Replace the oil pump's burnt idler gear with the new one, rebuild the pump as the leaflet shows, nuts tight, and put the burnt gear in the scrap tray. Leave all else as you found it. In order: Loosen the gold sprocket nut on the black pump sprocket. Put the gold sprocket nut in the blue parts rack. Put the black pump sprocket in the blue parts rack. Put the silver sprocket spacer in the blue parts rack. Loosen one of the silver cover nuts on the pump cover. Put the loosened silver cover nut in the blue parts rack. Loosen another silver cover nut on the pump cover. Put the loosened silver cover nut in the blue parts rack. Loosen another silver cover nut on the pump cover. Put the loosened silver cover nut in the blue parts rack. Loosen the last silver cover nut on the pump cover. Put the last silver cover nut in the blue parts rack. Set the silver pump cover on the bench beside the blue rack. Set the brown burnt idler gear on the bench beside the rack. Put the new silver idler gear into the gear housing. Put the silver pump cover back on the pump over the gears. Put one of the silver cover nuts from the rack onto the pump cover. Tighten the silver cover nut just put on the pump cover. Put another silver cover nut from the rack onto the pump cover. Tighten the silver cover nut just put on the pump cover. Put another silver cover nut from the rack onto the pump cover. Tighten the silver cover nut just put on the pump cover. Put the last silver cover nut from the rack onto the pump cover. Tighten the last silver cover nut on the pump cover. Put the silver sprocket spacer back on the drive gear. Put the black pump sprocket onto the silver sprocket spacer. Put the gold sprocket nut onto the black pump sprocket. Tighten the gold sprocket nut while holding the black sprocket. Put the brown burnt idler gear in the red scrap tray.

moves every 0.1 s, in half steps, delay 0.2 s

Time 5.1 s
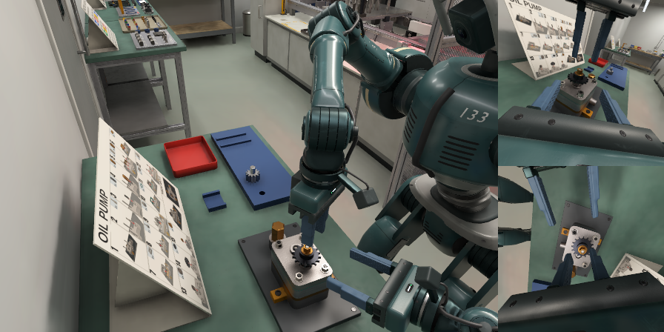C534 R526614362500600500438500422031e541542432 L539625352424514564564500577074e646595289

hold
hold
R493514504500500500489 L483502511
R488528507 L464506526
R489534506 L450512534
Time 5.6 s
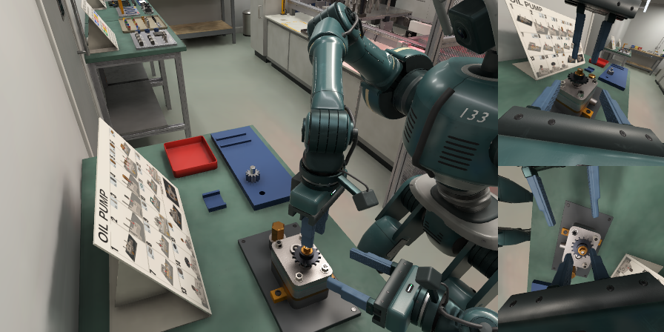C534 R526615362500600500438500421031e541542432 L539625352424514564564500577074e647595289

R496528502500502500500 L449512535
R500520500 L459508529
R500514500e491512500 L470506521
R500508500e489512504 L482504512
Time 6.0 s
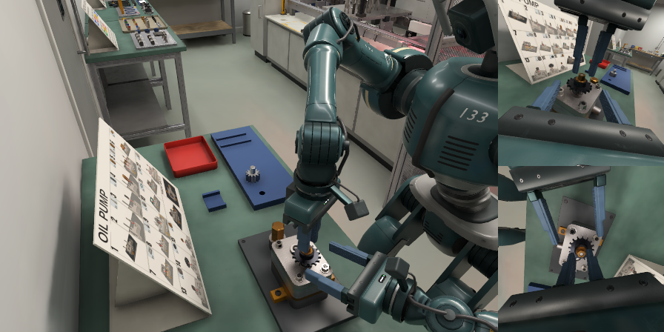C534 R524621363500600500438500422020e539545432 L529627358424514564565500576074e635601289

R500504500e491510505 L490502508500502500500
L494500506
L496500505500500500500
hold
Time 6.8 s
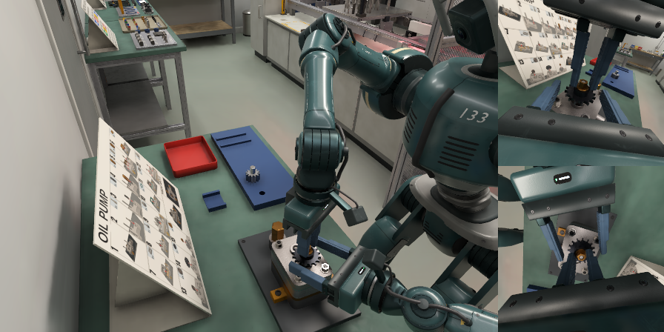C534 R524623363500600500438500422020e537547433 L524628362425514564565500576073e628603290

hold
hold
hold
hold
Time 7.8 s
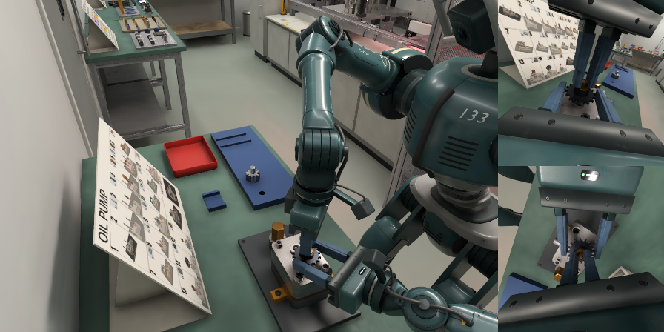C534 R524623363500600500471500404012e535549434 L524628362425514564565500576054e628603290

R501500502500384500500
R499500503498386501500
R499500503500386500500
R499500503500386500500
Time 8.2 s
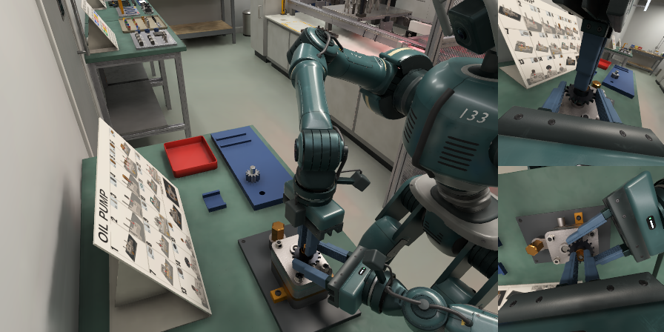C534 R525623363500600500556500417012e531555435 L524628362425514564565500576054e628603290

R499500503501384502500e492514502
R499500503501384502500
R499500503501386502500
R499500503501384502500
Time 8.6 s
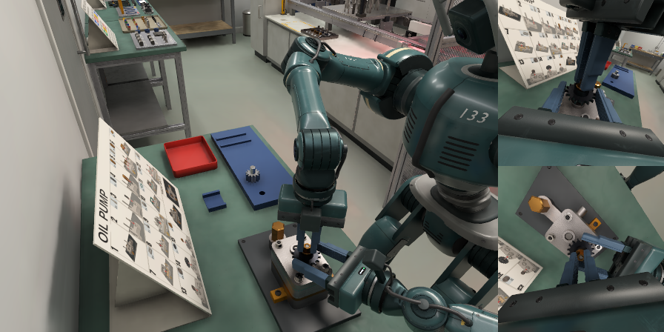C534 R525623362500600500600500492012e529559436 L524628362425514564565500576054e628603290

R497500504501384502500
R496500502501384502500
R496500502503384501500
R496500502501384502500
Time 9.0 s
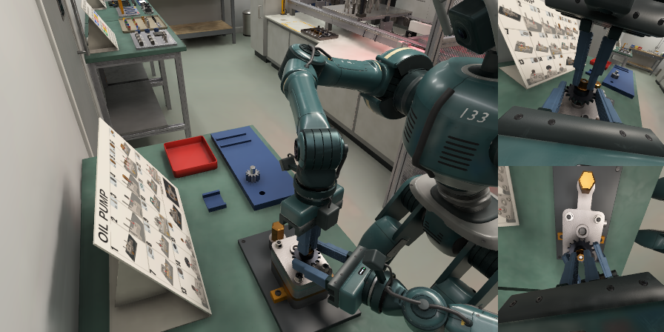C534 R525623362500600499569501572012e527563437 L524628362425514564565500576054e628603290

R497500504501386502500
R497500504501384502500
R496500502501388502500e498506501
R496500502501400502500
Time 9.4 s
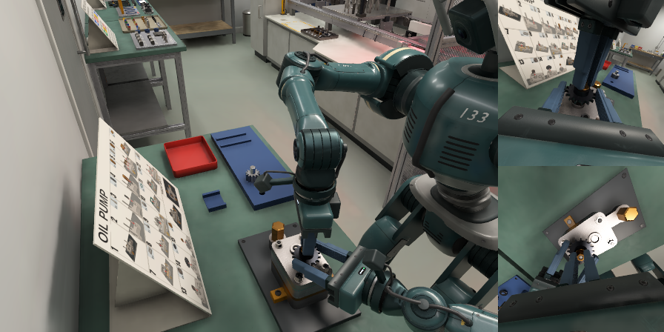C534 R525623362500600499486501599012e526567437 L524628362425514564565500576054e628603290

R496500502501416502510
R496500502501452502507
R500500500500484500500
hold
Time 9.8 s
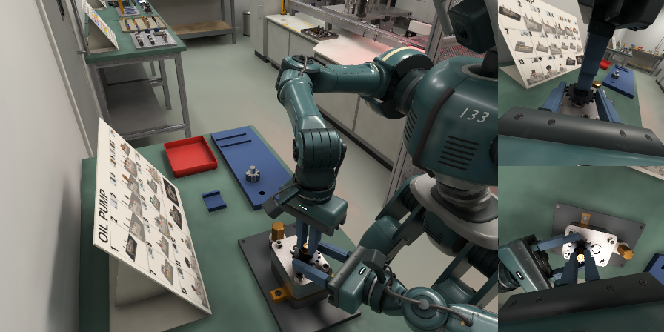C534 R524623363500600500419500558020e525569438 L524628362425514564565500576054e628603290

R500500500500508500500
R500500500500548500500
R500500500502592499500
R502500499502610499500
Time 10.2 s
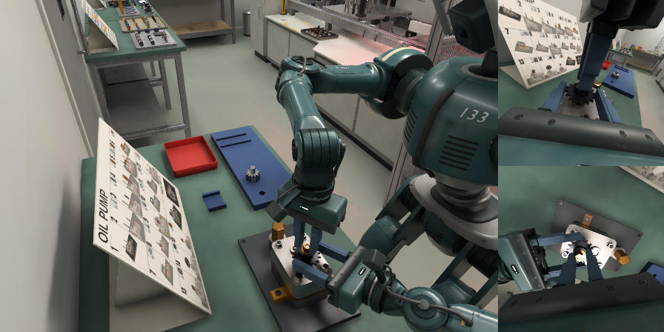C534 R524623363500600499418501558019e525569438 L524628362425514564565500576054e628603290

R502500499500610500500e506480499
R501500502500610500500
R500498500499612498500
R500500500499612498500
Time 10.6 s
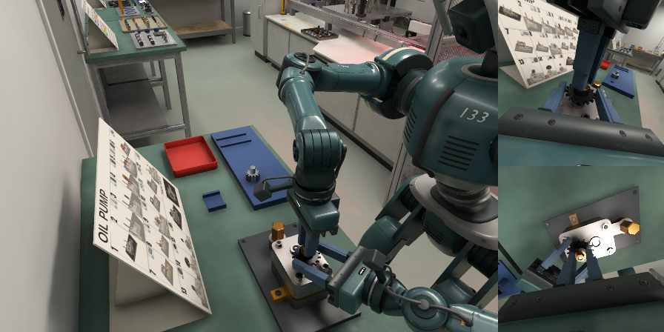C534 R525623363500600500482500598019e526566437 L524628362425514564565500576054e628603290

R500500500500612500500
R500500500500612500500
R500500500499610498500e506482499
R500500500499610498500
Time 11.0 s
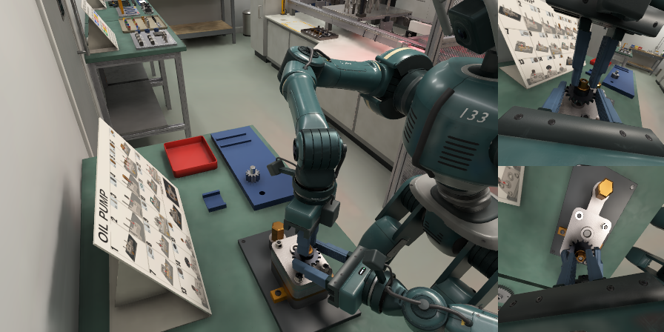C534 R525623363500600500563500577019e527563437 L524628362425514564565500576054e628603290

R502500499499612498500
R502500499500612500500
R500500500502612499500e512478493
R500500500499612498500
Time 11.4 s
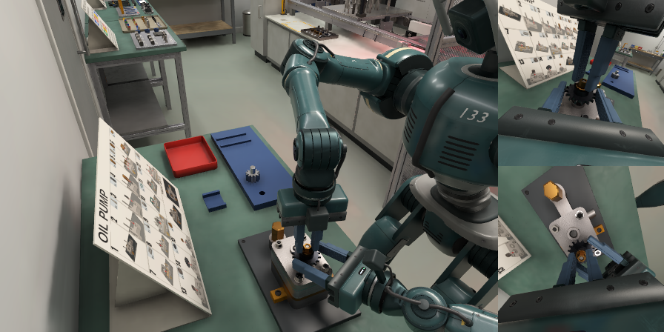C534 R525623363500600500600500502019e528560437 L524628362425514564565500576054e628603290

R499498498499610498500
R500500500500612500500
R500500500500612500500
R501500502499610498500e517476493
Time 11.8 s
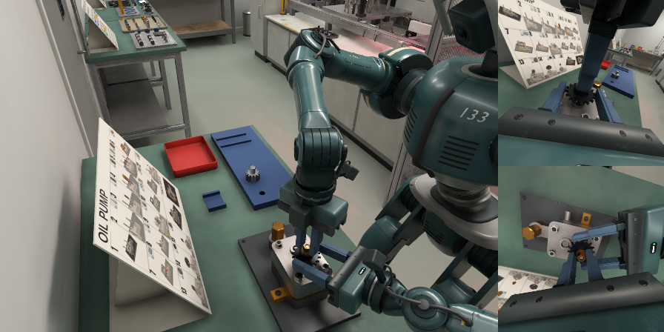C534 R524623363500600500558500419019e531554435 L524628362425514564565500576054e628603290

R500500500499612498500
R502500499502610499500
R502500499502612499500
R500500500499612498500
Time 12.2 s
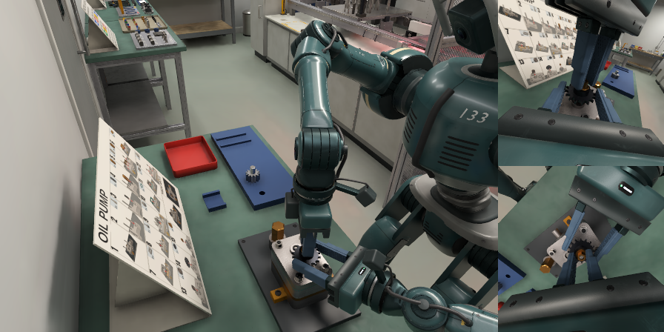C534 R524623363500600500476500403019e535549434 L524628362425514564565500576054e628603290

R500500500499604498500
R500500500500568500500
R500500500500532500487
hold
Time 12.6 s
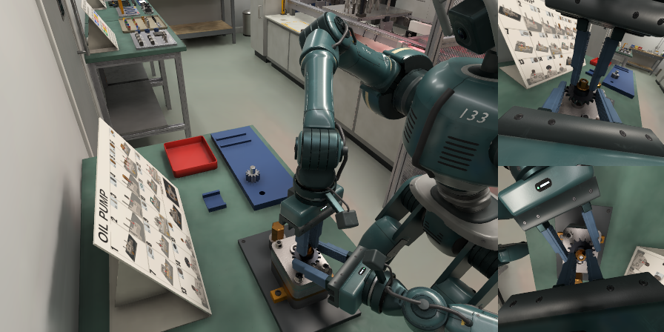C534 R525623363500600500417500444019e538546433 L524628362425514564565500576054e628603290

R500500500500502500500
hold
R500500500500492500500
R500500500500450500500
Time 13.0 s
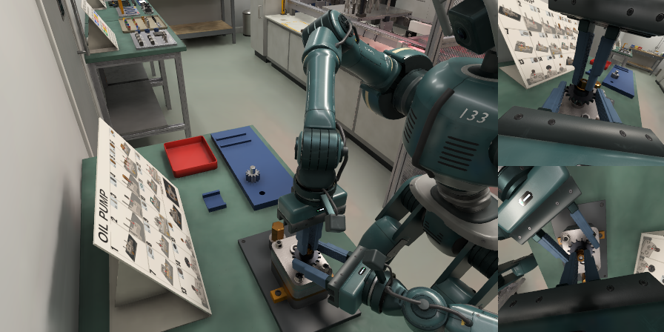C534 R524623363500600500410500457012e539546432 L524628362425514565565500576054e628603290

R500500500501406502500
R500498500501388502500
R498498501500384500500
R498498501500384500500
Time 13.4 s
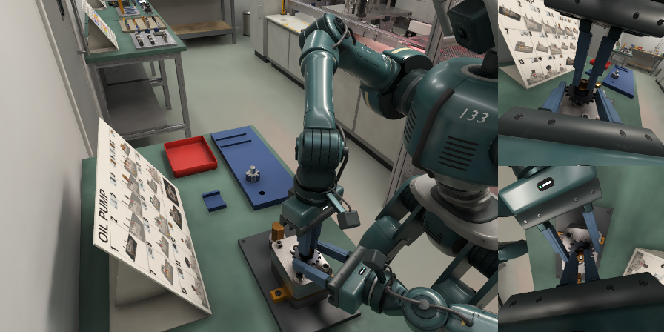C534 R525623363500600500432500426012e537548433 L524628362425514564565500576054e628603290

R498498501500384500500e486516508
R500498500498386501500
R500498500499384503500
R498498501501384502500
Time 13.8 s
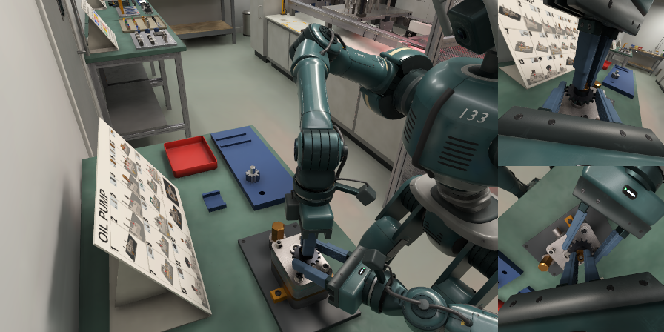C534 R524623363500600500515500401012e533553435 L524628362425514564565500576054e628603290

R498498501500384500500
R498498501500384500500
R499498503498384501500
R499498503499384503500
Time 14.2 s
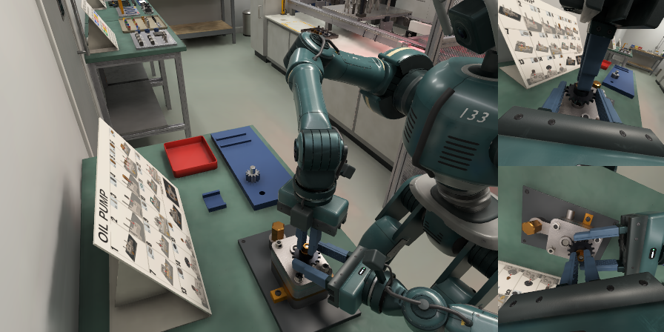C534 R525623363500600500586500449012e530557436 L524628362425514564565500576054e628603290

R499498503501384502500
R498498501501386502500
R498498501501386502500
R499498503501384502500e497508499
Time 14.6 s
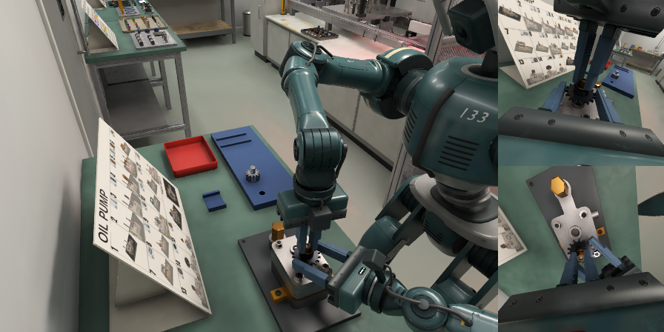C534 R525623363500600499589500546012e527563437 L524628362425514564565500576054e628603290

R499498503501384502500
R499498503501384502500
R499498503501386502500
R499498503501384502500
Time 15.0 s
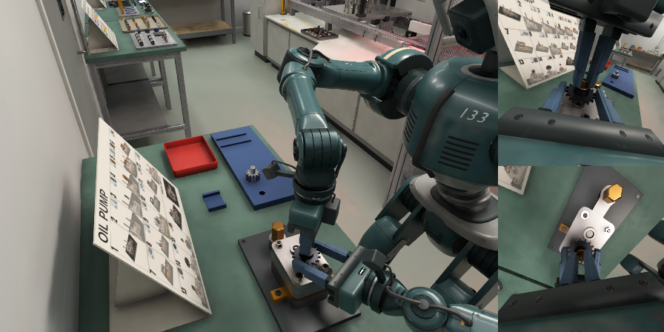C534 R525623362500600499530501595012e526565437 L524628362425514564565500576054e628603290

R499498503501386502500
R499500503503398501500
R499500503503416501510
R499500503501450502507
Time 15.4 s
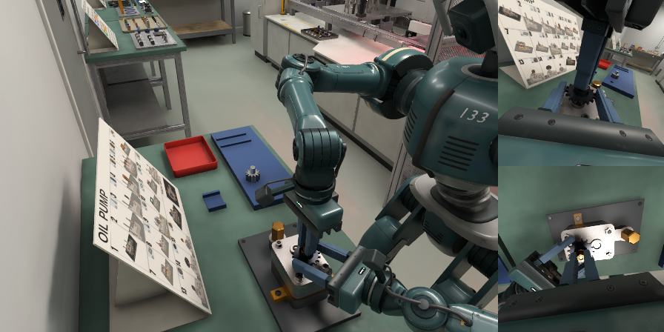C534 R525623362500600499446501584012e525568438 L524628362425514564565500576054e628603290

hold
hold
hold
hold
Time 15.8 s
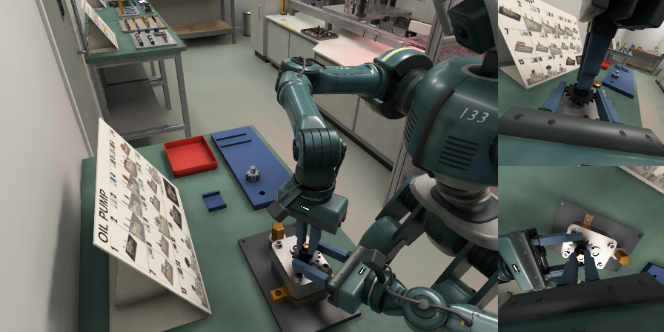C534 R525623362500600499417501556012e525570437 L524628362425514564565500576054e628603290

hold
hold
hold
R500500500502548499500
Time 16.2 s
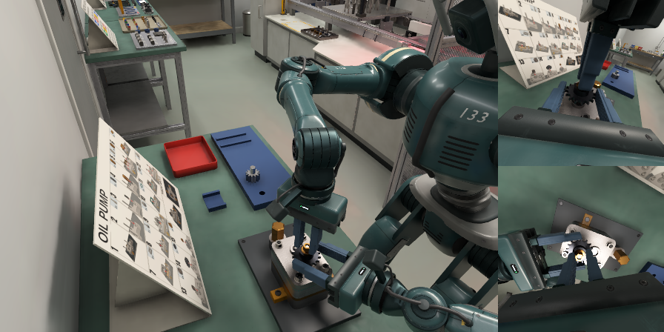C534 R524623363500600500417500556019e525569437 L524628362425514564565500576054e628603290

R500500500502596499500e505486497
R500500500500610500500
R500498500499612498500
R500498500499612498500
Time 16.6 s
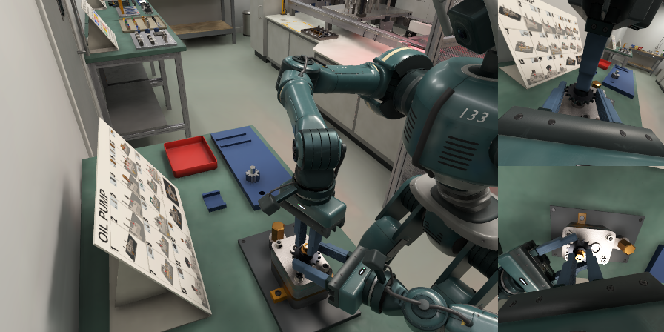C534 R524623363500600501443500582019e525568437 L524628362425514564565500576054e628603290

R500500500500612500500
R502502499500612500500e506482499
R500500500499610498500
R500498500499612498500
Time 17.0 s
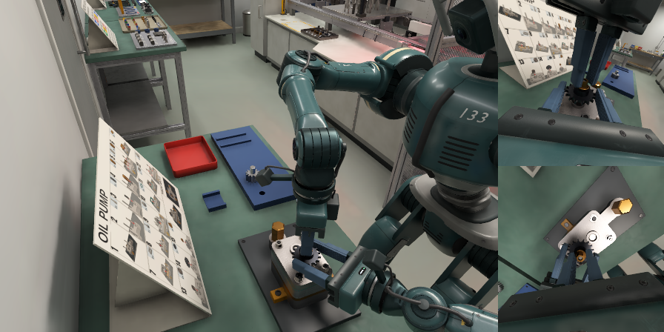C534 R525623363500600500535500594019e526564437 L524628362425514564565500576054e628603290

R500500500500612500500
R500500500500612500500e508480498
R502500499499612498500
R502500499499612498500
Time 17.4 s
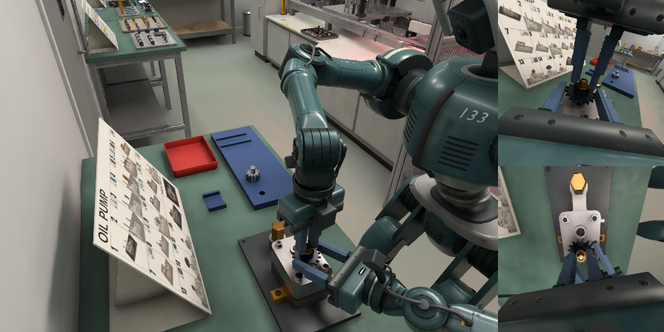C534 R524623363500600500590500544019e527562437 L524628362425514564565500576054e628603290

R500500500500612500500
R500500500502612499500e513478495
R500500500499612498500
R500500500499612498500
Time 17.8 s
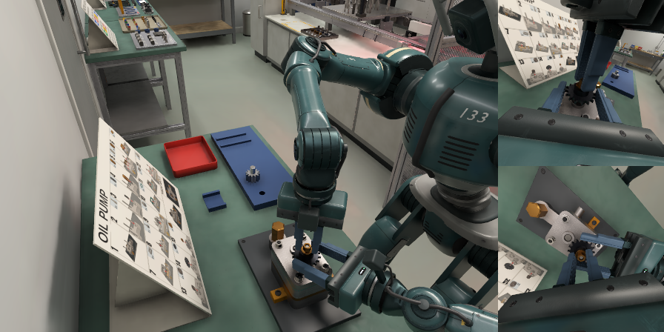C534 R525623363500600500592500461019e529558436 L524628362425514564565500576054e628603290

R500500500500612500500
R500498500500612500500
R502500499499610498500e517476493
R500500500501612497500
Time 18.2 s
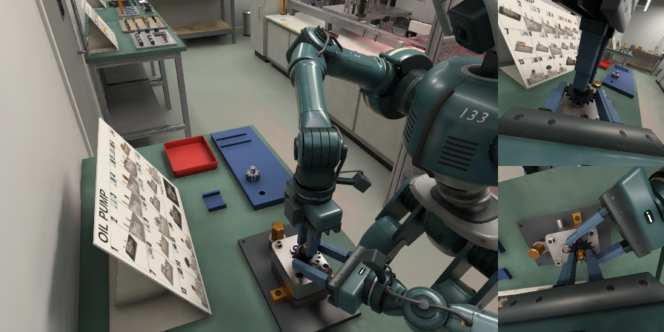C534 R524623363500600500529500404019e532554435 L524628362425514564565500576054e628603290

R500500500502612499500
R502500499500612500500
R502500499500604500500
R500500500499570498500
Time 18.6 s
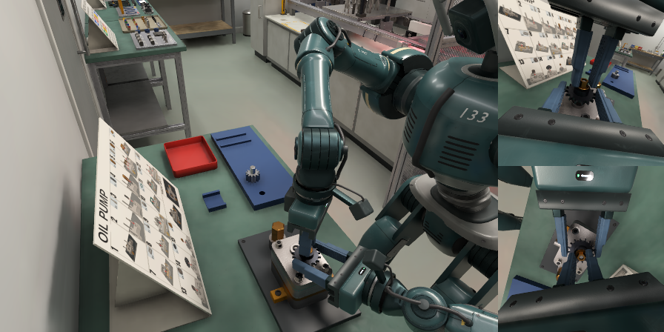C534 R524623363500600500446500416019e536549433 L524628362425514564565500576054e628603290

R500498500500530500487
R499500503500510500500
R500500500
hold
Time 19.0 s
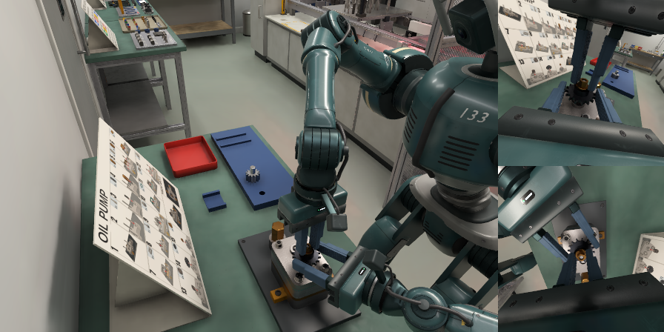C534 R524623363500600500410500456019e538546432 L524628362425514564565500576054e628603290

R500500500500490500500
R500500500500450500500
R500500500500408500500
R500500500500388500500
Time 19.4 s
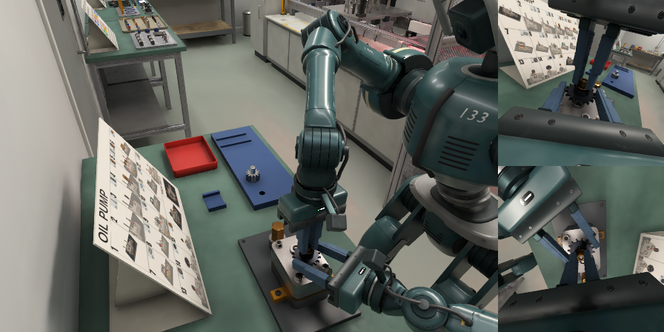C534 R524623363500600500411500454012e538546432 L524628362425514564565500576054e628603290

R500500500500384500500
R498500501500386500500e486516508
R498500501500384500500
R498500501499384503500
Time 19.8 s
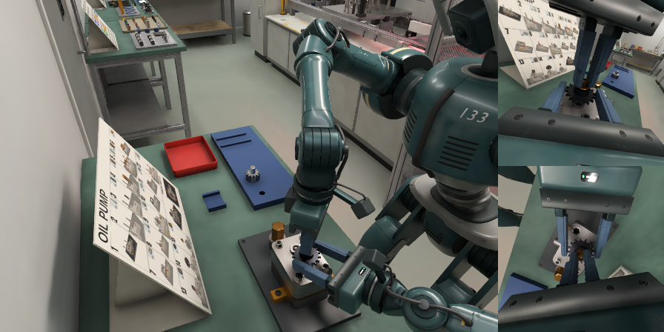C534 R525623363500600500471500404012e534551434 L524628362425514564565500576054e628603290

R498500501499386503500
R498500501500384500500
R498500501501384502500
R499500503501386502500
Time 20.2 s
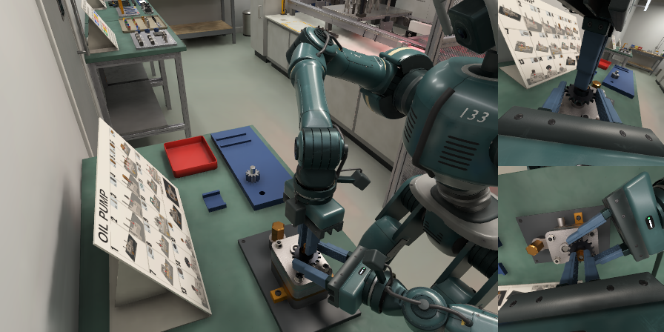C534 R525623363500600500556500417012e531555436 L524628362425514564565500576054e628603290

R499500503500384500500
R498500501500384500500
R498500501501384502500
R499500503501384502500
